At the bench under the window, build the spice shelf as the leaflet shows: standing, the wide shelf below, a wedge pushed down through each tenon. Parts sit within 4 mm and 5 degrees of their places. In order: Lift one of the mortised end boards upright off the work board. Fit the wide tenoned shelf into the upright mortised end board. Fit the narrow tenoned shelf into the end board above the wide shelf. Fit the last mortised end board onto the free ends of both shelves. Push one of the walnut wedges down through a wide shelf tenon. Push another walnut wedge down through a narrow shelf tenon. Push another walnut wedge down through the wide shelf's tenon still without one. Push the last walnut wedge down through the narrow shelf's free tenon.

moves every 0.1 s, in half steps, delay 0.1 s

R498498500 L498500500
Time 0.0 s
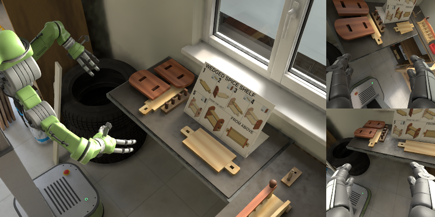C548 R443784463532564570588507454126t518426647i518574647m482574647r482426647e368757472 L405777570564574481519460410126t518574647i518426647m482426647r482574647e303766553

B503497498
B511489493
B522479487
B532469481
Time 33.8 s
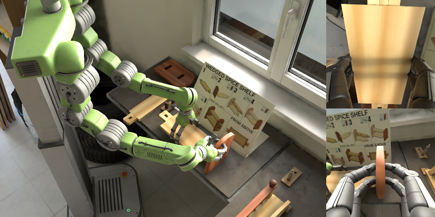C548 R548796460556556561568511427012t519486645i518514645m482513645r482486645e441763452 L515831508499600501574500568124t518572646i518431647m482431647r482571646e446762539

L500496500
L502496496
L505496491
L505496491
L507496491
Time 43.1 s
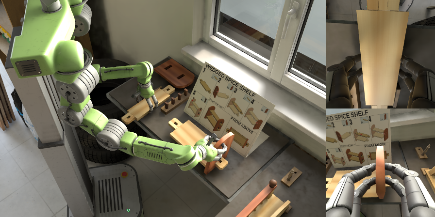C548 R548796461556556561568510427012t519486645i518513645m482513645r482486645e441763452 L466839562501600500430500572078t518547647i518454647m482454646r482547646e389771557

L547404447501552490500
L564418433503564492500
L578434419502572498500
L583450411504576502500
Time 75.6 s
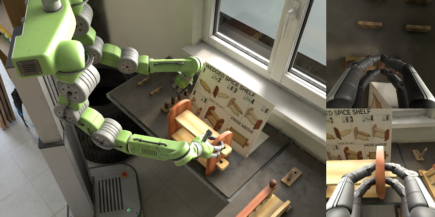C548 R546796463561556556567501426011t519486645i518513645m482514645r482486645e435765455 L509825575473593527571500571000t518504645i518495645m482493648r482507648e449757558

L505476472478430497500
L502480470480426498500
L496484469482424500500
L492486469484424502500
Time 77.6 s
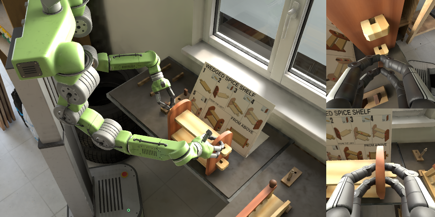C548 R546796463561556556567501426012t518486645i518513645m482514645r482486645e436766455 L496818537537571440410512458000t518504645i518495645m482493648r482507648e400754557

L511504455474464501500
L523508458488484501500
L519506474
hold
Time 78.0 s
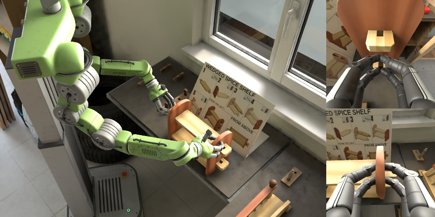C548 R546796463561556556567501426012t518486645i518513645m482514645r482486645e436766455 L498818529553561441425500434000t518504645i518495645m482493647r482507648e393755557

L500500498
hold
hold
Re500486500 L493496509493500495500
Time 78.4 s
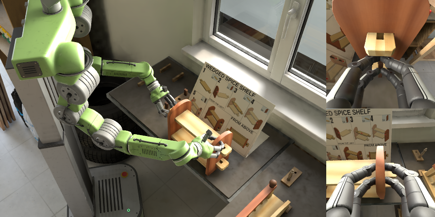C548 R546796463561556556567501426012t518486645i518513645m482514645r482486645e436766455 L500818526553561441426500433000t518504645i518495645m482493647r482507648e394755557

L488492517485500490500
L488488519480498485500
L486490514478494481500
L489490509478490479500
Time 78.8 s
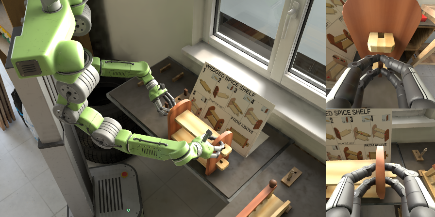C548 R546796463561556556567501426012t518486645i518513645m482514645r482486645e436764455 L498817529557552436426498433000t518504645i518495645m482493647r482507648e392756556

L491492505478490479500
L494496501479490477500
L494500499481490478500
L496504496481492478500
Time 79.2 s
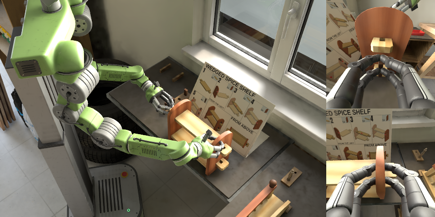C548 R546796463561556556567501426012t518486645i518513645m482514645r482486645e436764455 L497815530568532434430498428000t518504645i518495645m482493648r482507648e388760554

L496508496481494478500
L496510496481494476500
L498510496481496476500
L502508498482506480500
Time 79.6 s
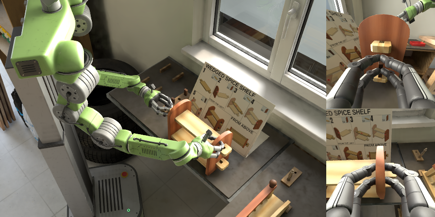C548 R546796463561556556567501426012t518486645i518513645m482514645r482486645e436764455 L497815529575511435434500425000t518504645i518495645m482493647r482507648e388766554

L506508501484516484500
L508506503487520488500
L505506505493518493500
hold
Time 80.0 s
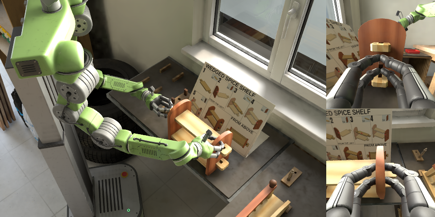C548 R546796463561556556567501426011t518486645i518513645m482514645r482486645e436764455 L498817529571495430429500429000t518504645i518495645m482493648r482507648e397772556

hold
hold
hold
hold
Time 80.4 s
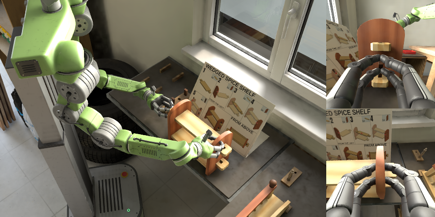C548 R546796463561556556567501426012t518486645i518513645m482514645r482486645e436764455 L498817529566492426425500434000t518504645i518495645m482493648r482507648e400773557

L500498500
L502500496500502500500
L505500495
L507500493502502500500
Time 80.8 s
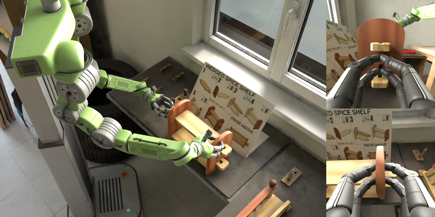C548 R546796463561556556567501426012t518486645i518513645m482514645r482486645e436764455 L498817529566492425425500434000t518504645i518495645m482493648r482507648e400773557

L507502493504502502500
L505504495505502505500
L503502494507500507500
L503502494509500509500
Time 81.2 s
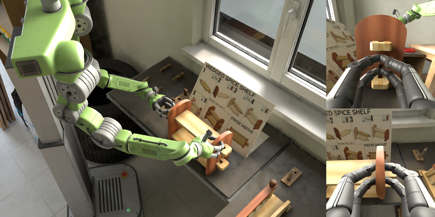C548 R546796463561556556567501426011t518486645i518513645m482514645r482486645e436764455 L500818527565495424424500435000t518504645i518495645m482493648r482507648e402773558

L503500494511500509500
L503500494511500509500
L502500496507500507500
hold
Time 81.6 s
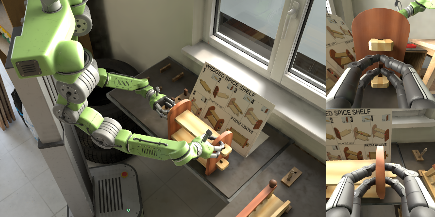C548 R546796463561556556567501426012t518486645i518513645m482514645r482486645e436764455 L501819526565506424424500435000t518504645i518495645m482493648r482507648e399771557

hold
L498498502
hold
L500498500502500500500
L502500498505498505500
L504500496511498509500
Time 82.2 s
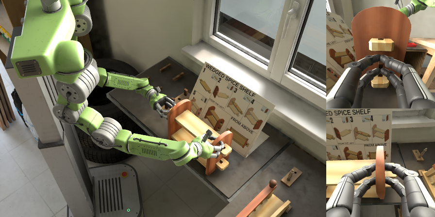C548 R546796463561556556567501426012t518486645i518513645m482514645r482486645e436764455 L501819526565507424424499435000t518504645i518495645m482493648r482507648e399770557

L505502495513500512500
L505504495511500509500
L502506496509500507500
L502506496505500505500
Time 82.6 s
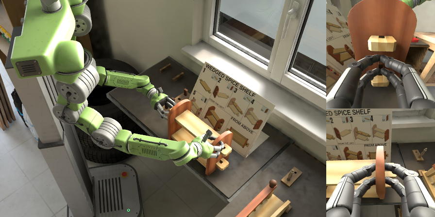C548 R546796463561556556567501426012t518486645i518513645m482514645r482486645e436764455 L502820525564518425424499435000t518504645i518495645m482493648r482507648e398769557

L500508498
L498510500
L498514500
R500498500 L500500500
